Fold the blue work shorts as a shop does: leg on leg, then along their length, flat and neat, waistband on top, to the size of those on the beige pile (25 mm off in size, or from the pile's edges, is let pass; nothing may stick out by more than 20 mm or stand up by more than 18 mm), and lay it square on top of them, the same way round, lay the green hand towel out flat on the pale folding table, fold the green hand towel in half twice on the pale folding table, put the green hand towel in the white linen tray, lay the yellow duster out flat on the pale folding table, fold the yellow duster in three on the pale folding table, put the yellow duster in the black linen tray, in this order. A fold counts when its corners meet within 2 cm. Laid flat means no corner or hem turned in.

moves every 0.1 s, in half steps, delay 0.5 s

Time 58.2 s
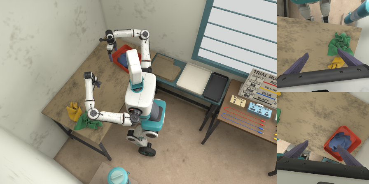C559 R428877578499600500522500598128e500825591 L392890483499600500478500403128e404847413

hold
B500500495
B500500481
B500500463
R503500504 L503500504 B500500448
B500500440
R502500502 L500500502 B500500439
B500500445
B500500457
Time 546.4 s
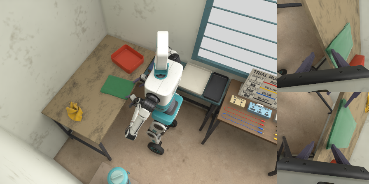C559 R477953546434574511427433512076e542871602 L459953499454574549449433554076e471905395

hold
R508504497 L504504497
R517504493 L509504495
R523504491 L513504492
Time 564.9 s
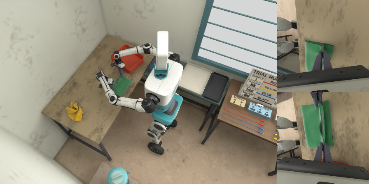C559 R441940562511596474431526568005e508862584 L420939524528596507406526520007e440871456

hold
R500500500500500500500
L500500498
hold
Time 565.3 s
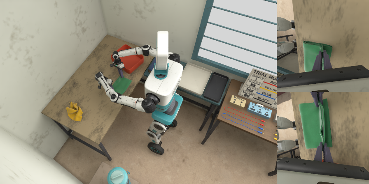C559 R440943563513595473432528567006e505864580 L419942525530595506406528520007e442870461

hold
hold
hold
L500502498
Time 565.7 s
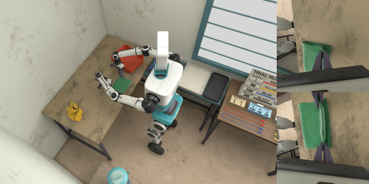C559 R440943563513595472431529567006e505864580 L418943525530595506406529520007e442870462

hold
hold
R500500500500500500514 L500500500500500500503
R500500500500500500504
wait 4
R500500500500500500510 L500500500500500500510
L498500500
R498500500
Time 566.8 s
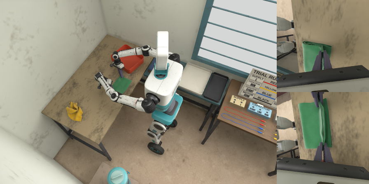C559 R440943563512595472431529567010e505864580 L418943525530595506406529520010e442870461

hold
R498500500500500500511 L500498500500500500510
hold
R498498500500500500506 L498498502500500500506
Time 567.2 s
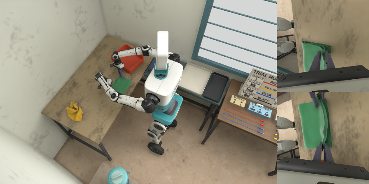C559 R440943563513595472432529567010e505864580 L418943525530595506406529520020e442870461

hold
R498496500500500500506 L496498503500500500506
R496496503 L496496501
R494494503500500500506 L496494503500500500506
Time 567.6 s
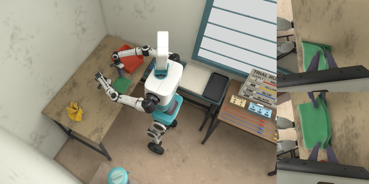C559 R440944563513595472432529567030e505864580 L418943525530595506406529520030e442870462

R494494503 L494492503
R494492503500500500504 L496492503500500500504
R496488503502500502500 L496488503500500502500
R496482503505500503504 L494482501501500506504
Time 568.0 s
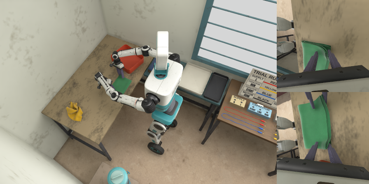C559 R439943563513595472432529567042e504864579 L418942525530595506406529520042e443869463

R496476503505500503500 L494474501501500508500
R496470503505500505505 L498470500501500506505
R500466502507498507500e516476528 L498466500501502510500
R504462499512494510505 L502464500502506516505
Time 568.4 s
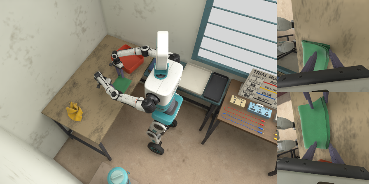C559 R438941564513595472432529567052e504863579 L417941526530595506406529520052e442867464

R507458495514490512500 L509460495503510518500e480492459
R513454492514490514500 L515456492503510518500
R511466494509492509500 L511466494502508514500
R506486497
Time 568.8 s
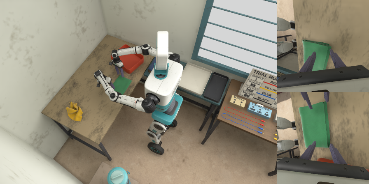C559 R437936564509597476430523568061e506859583 L416935526525597507405523520061e440867458

R500500498500500500500
hold
R500500500
hold
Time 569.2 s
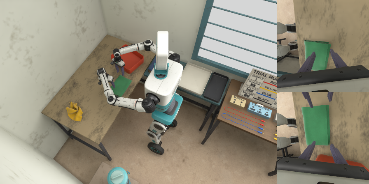C559 R439926563501599487425509565066e512853590 L418926525512599508404509527066e436866450

hold
hold
R500500498
hold
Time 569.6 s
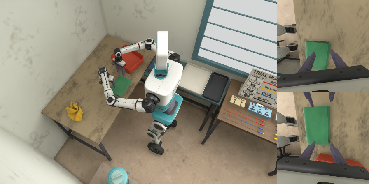C559 R440926563500599488424508565066e512853590 L418925525511599508404508528066e436866450

hold
R507528491502492502500 L514526496499508504500
R514552484507484503500 L525552492499516508500
R517560481507480505500 L527560490499518508500
R514552484507480505500 L521552491501518508500
R512546488507482505500 L517544491501520508500
